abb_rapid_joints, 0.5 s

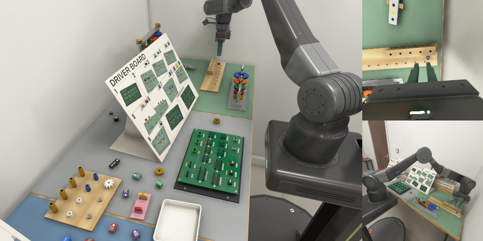R joints 55 66 41 0 73 -55, 415 -611 884, 0 0 -100, 1 -100 0, 19. Torso joints 460. Camera 305 602 1372, 20 -76 -62, -97 -26 1
MoveAbsJ [54.6,65.9,41.0,0.1,73.2,-54.9], vmax, fine, tool0;
g_MoveTo 19.0;
Set_torso [460.1];

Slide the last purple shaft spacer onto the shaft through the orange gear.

MoveAbsJ [54.6,67.2,41.6,0.0,71.1,-54.7], vmax, fine, tool0;
